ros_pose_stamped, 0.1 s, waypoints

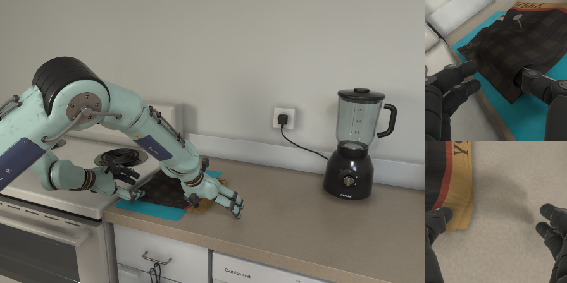R 743 -520 33, 61 -14 -78, -7 -99 12, 129, tips 0 -77 177, 15 75 178, -15 75 178. L 751 -218 42, 83 -36 -42, -51 -79 -35, 49, tips 0 36 176, 15 -35 178, -15 -36 178. Camera -138 -862 569, 88 35 -32, 38 -93 1
right_pose: {position: {x: 0.7432, y: -0.5200, z: 0.0334}, orientation: {x: 0.943, y: -0.014, z: 0.324, w: 0.067}}
right_gripper: {position: 0.1293}
right_thumb: {thumb_x: 0.0000, thumb_y: -0.0768, thumb_z: 0.1773}
right_index: {index_x: 0.0152, index_y: 0.0750, index_z: 0.1784}
right_middle: {middle_x: -0.0152, middle_y: 0.0749, middle_z: 0.1783}
left_pose: {position: {x: 0.7511, y: -0.2175, z: 0.0424}, orientation: {x: 0.777, y: -0.328, z: 0.538, w: 0.004}}
left_gripper: {position: 0.0494}
left_thumb: {thumb_x: 0.0000, thumb_y: 0.0364, thumb_z: 0.1765}
left_index: {index_x: 0.0152, index_y: -0.0353, index_z: 0.1781}
left_middle: {middle_x: -0.0152, middle_y: -0.0355, middle_z: 0.1779}

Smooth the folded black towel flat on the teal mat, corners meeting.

right_pose: {position: {x: 0.7431, y: -0.5200, z: 0.0297}, orientation: {x: 0.944, y: -0.012, z: 0.321, w: 0.074}}
right_gripper: {position: 0.1297}
right_thumb: {thumb_x: 0.0000, thumb_y: -0.0778, thumb_z: 0.1773}
right_index: {index_x: 0.0152, index_y: 0.0748, index_z: 0.1783}
right_middle: {middle_x: -0.0152, middle_y: 0.0756, middle_z: 0.1782}
left_pose: {position: {x: 0.7520, y: -0.2176, z: 0.0417}, orientation: {x: 0.777, y: -0.328, z: 0.537, w: 0.003}}
left_gripper: {position: 0.0487}
left_thumb: {thumb_x: 0.0000, thumb_y: 0.0359, thumb_z: 0.1774}
left_index: {index_x: 0.0152, index_y: -0.0351, index_z: 0.1780}
left_middle: {middle_x: -0.0152, middle_y: -0.0358, middle_z: 0.1782}
